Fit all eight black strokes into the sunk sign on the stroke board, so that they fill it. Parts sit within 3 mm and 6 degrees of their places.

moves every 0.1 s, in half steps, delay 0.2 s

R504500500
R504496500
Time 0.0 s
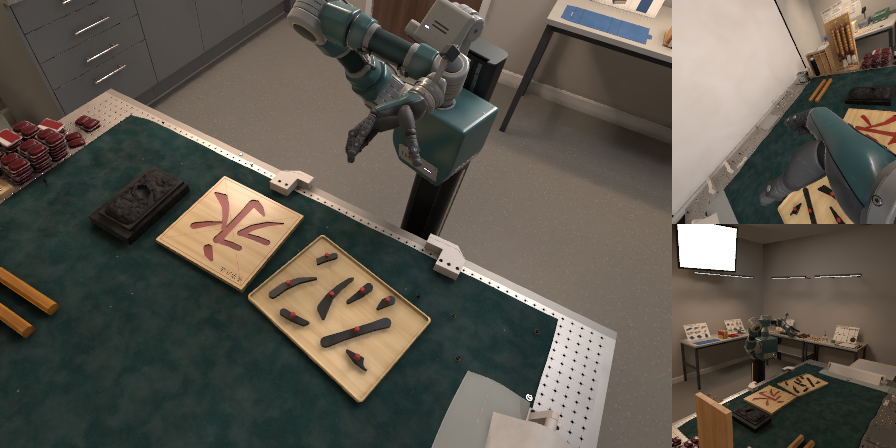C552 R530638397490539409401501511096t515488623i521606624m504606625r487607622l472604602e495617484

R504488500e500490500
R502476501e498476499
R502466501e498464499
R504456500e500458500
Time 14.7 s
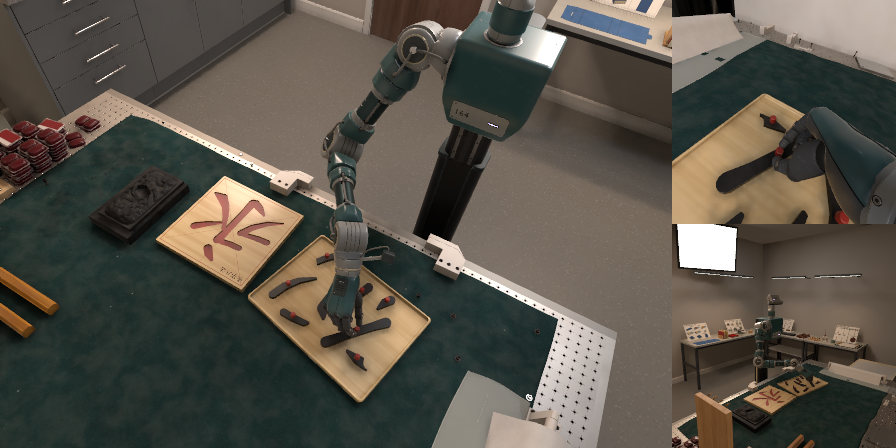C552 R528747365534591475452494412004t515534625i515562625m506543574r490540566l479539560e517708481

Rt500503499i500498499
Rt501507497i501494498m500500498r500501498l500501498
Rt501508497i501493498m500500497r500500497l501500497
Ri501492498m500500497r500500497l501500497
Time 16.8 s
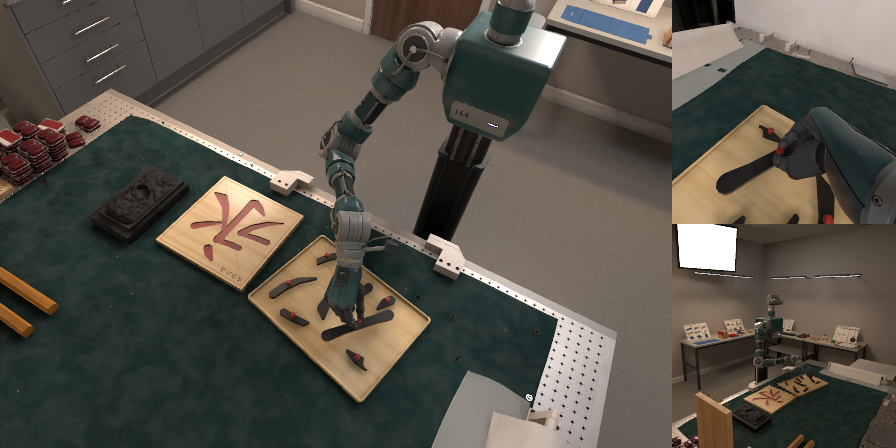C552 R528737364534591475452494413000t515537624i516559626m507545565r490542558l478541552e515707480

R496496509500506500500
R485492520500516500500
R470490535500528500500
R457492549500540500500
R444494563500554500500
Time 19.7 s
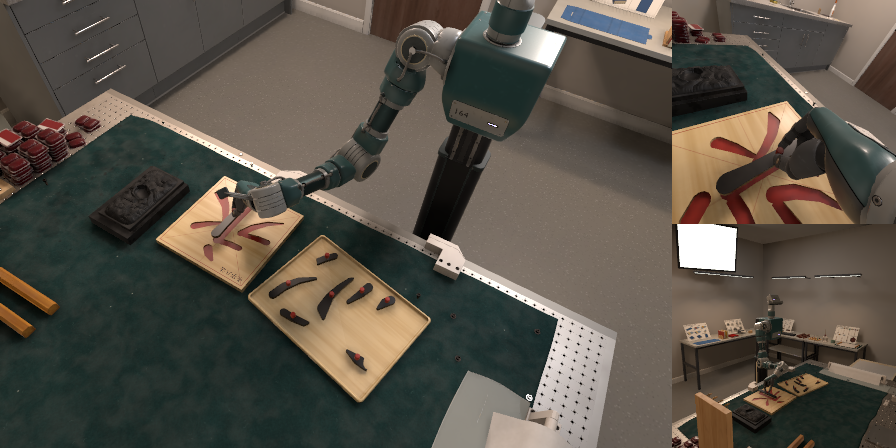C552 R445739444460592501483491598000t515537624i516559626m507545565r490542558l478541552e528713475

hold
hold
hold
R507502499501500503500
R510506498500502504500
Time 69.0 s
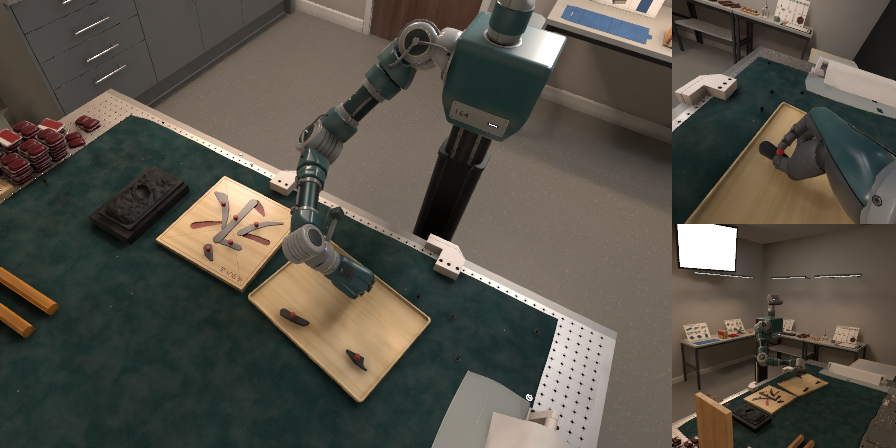C552 R532736391528591531584493446001t515535625i516558626m507545565r490543557l478541552e501694467

R496496505500506500500
R487494510500514500500
R471492516500528500500e480494546
R458492521500540500500
R443494530500554500500
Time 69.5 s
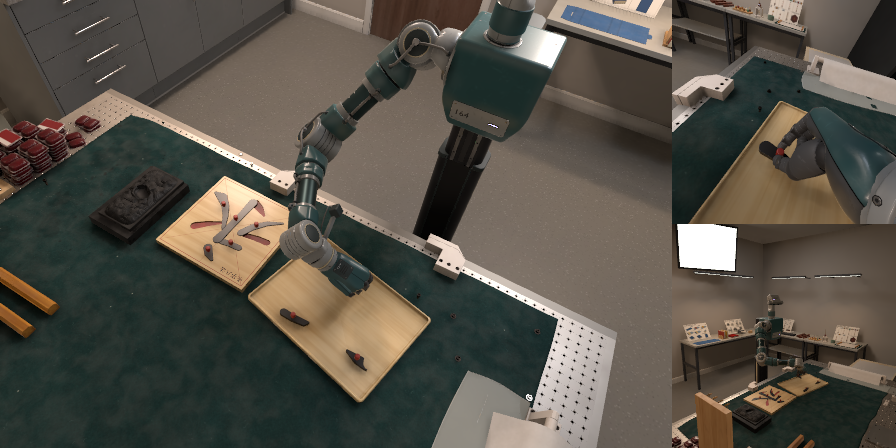C552 R530736392530591529580493440001t515535625i516558626m507545565r490543557l478541552e500694470

R439496534500562500500
R434496536500566500500
R434498536500566500500
R434500536500566500500
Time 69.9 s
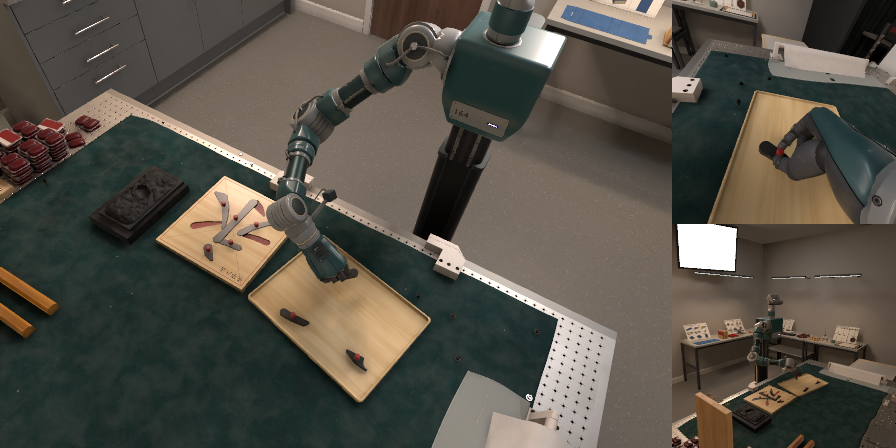C552 R518735397538591516551493414001t515535625i516558626m507545565r490543557l478541552e496692487

R436500535500566500500
R436498535500566500500
R436498535500566500500
R436500535500566500500
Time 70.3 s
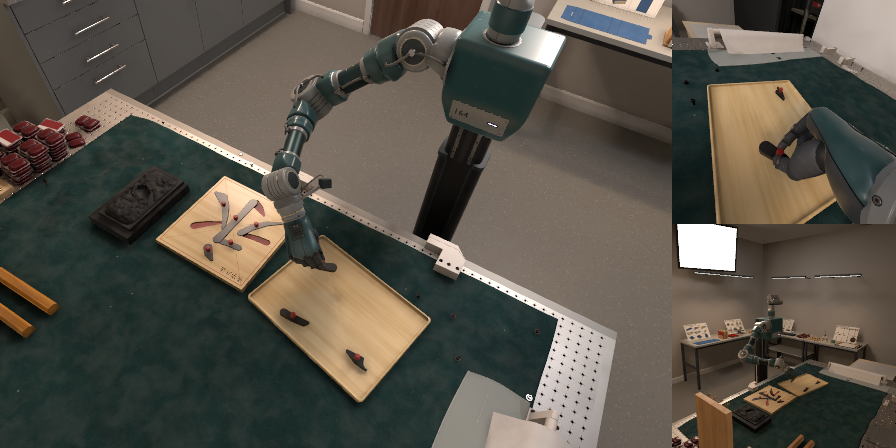C552 R506735403542591499512493401001t515535625i516558626m507545565r490543557l478541552e495688507

R436500535499566502500
R439500534499566502500e534504552
R440500533500566500500e552530540
R440500533501566498500e565550526
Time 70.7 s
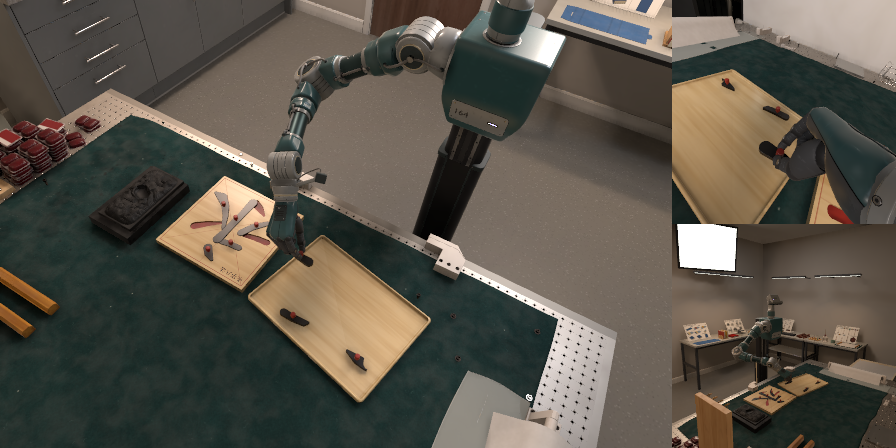C552 R492735409536591480466493406001t515535625i516558626m507545565r490543557l478541552e496683522

R437500534500566500500
R437502534500568500500
R439502534502568501500
R439502534502568501500
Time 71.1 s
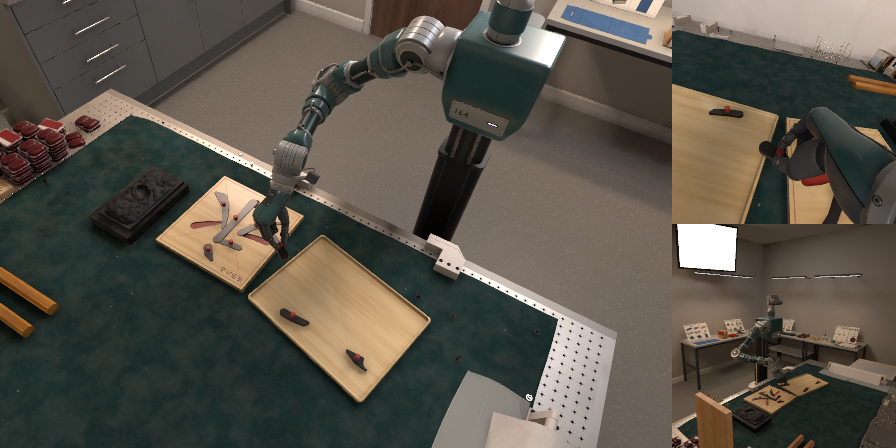C552 R476735416521591464423493436001t515535625i516558626m507545565r490543557l478541552e508691528

R437502534502568501500
R438502532501568498500
R437502529501568498500
R437502529503568499500e527536424
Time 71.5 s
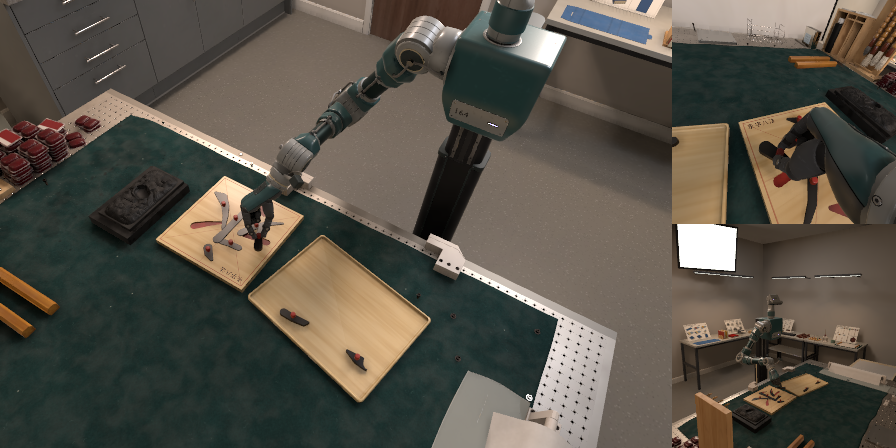C552 R462735423503591458403493479001t515535625i516558626m507545565r490543557l478541552e523704523

R439502530503568499500e515528421
R440502528502568501500e506522415
R440502528500568500500e496516409
R438502527501568498500e484508406
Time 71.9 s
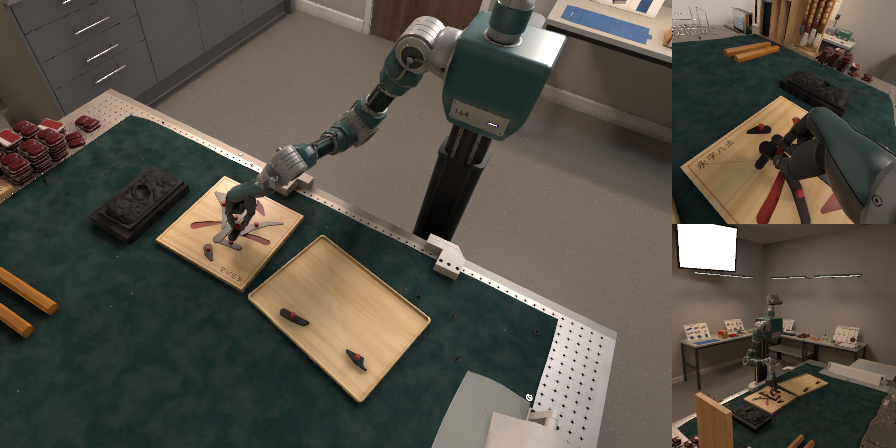C552 R448735429484591462404494526001t515535625i516558626m507545565r490543557l478541552e529711509

R439502525501568498500t502508498i501492497e474498406
R442504523501564498500e467488411
R447506521501558498500
R459510519501548498500
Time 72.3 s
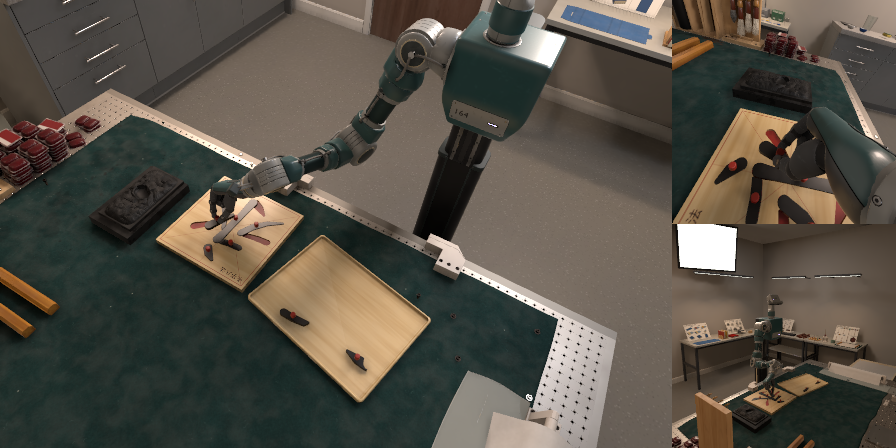C552 R436735435470591472422493562001t515535625i516558626m507545565r490543557l478541552e527713491

R470514513501538498500
R481518509500524500500
R489520504500514500500
R498518504
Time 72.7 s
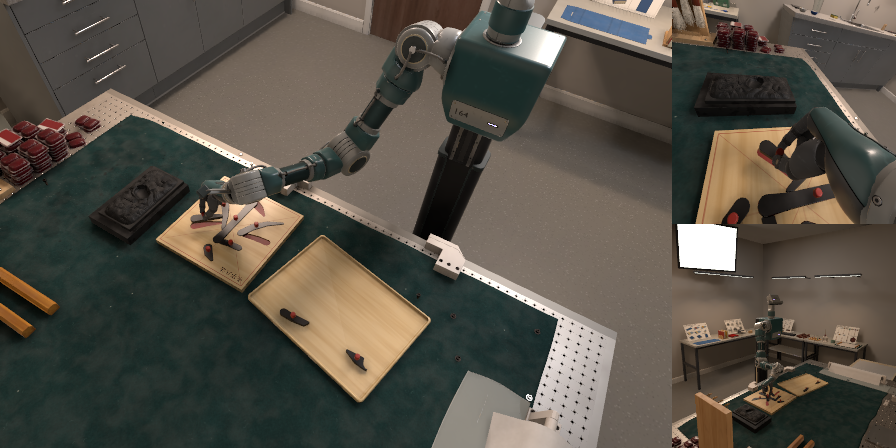C552 R426737439463591484448494585001t516535625i516558626m507545565r490543557l478541552e521710477

R502514501
R502510501
hold
hold
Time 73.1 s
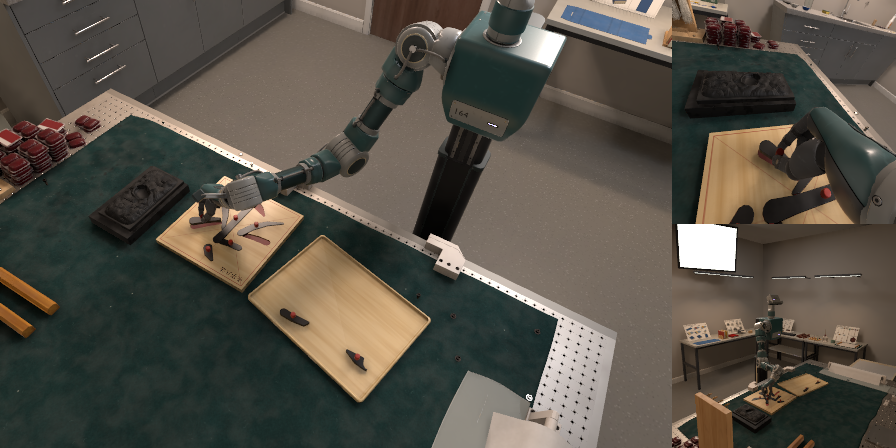C552 R424742440462591486453494588001t516535625i516558626m507545565r490543557l478541552e520709475

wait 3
R504496502
hold
R504498502
hold
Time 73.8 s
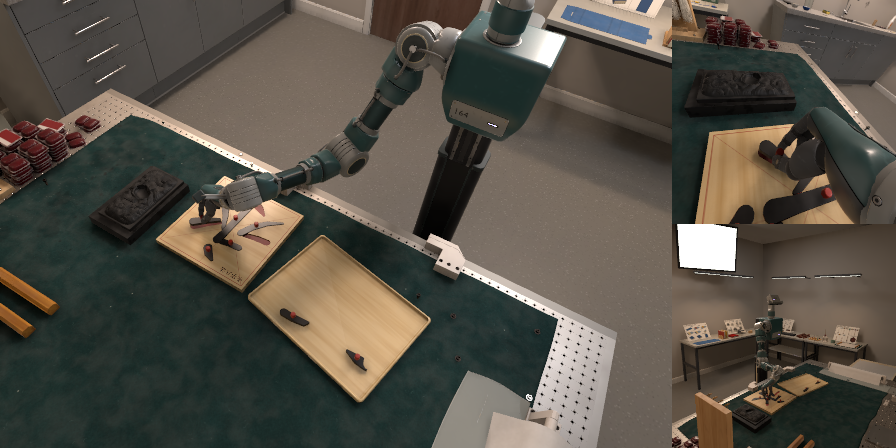C552 R424742440462591486453494588001t516535625i516558626m507545565r490543557l478541552e520709475

hold
R502502501501494498500
R502506501500490496500t500508498i501493498
R502506501
R502506501
R503506499
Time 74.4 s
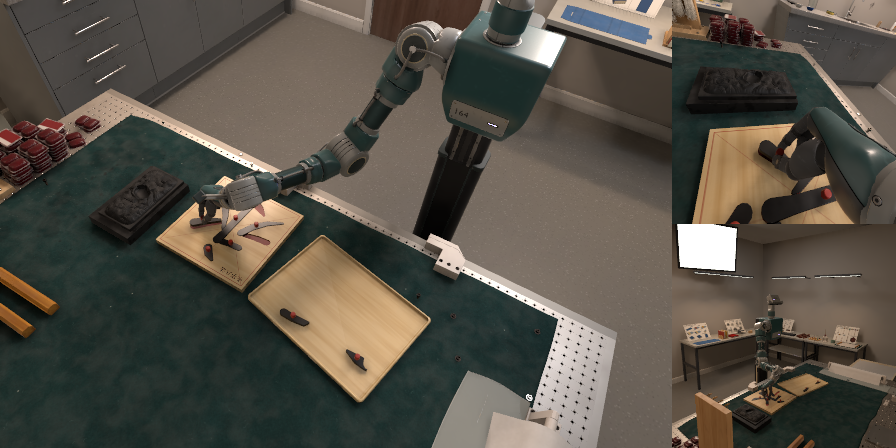C552 R424743440464592485450494586001t515535625i516558626m507545565r490543557l478541552e520709476

R503506499
R502504501
R502504501
hold
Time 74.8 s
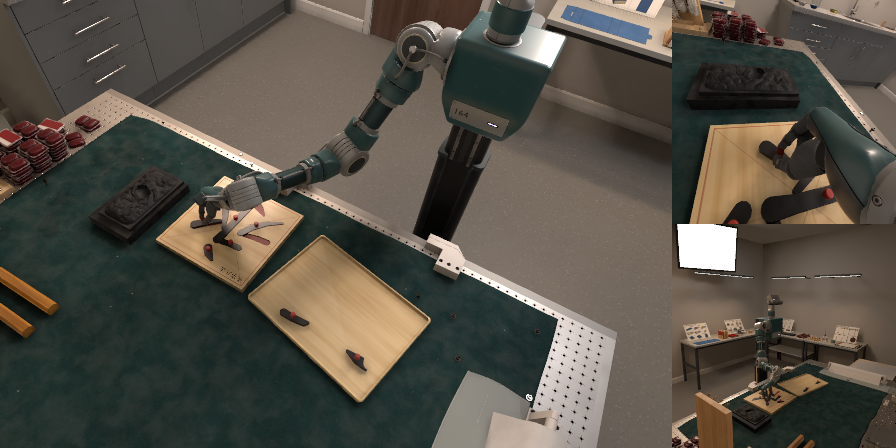C552 R424745439464592485449495586001t515535625i516558626m507545565r490543557l478541552e520709476

hold
hold
R504500502
R504502502t500506498i501494498
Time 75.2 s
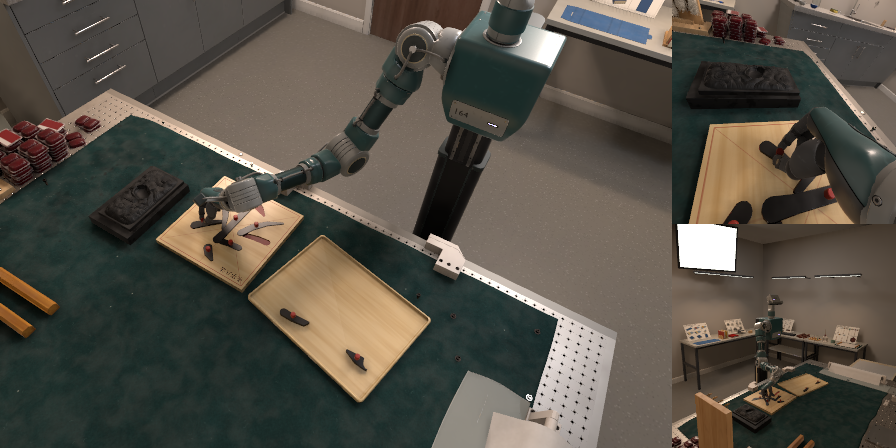C552 R424745439464592485449495586001t515535625i516558626m507545565r490543557l478541552e520709476

R504504502t500502499i500498499
Rt500499500i500501500
Rt500499500i500501500
Rt500498500i500502500
